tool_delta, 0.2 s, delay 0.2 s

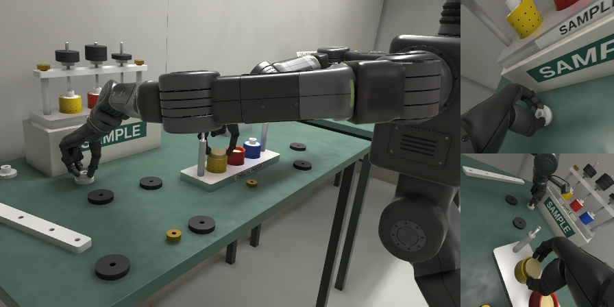R -2 342 950, -1 100 1, -100 -1 7, 40, tips 15 18 125, 24 73 126, 6 73 125, -10 42 56, -22 42 51. L -326 394 859, 0 100 1, 97 0 -24, 13, tips 15 -32 124, 24 -60 125, 6 -60 125, -10 -43 56, -22 -42 51. Base. Camera 1272, 3 35 94, 100 -9 0

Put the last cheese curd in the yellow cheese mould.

R500500500500500500509t500497500i500506500m500506500r500498506l500499503 L500500500500500500487t501490497i499505499m500504498r500500500l501501501 B500500500
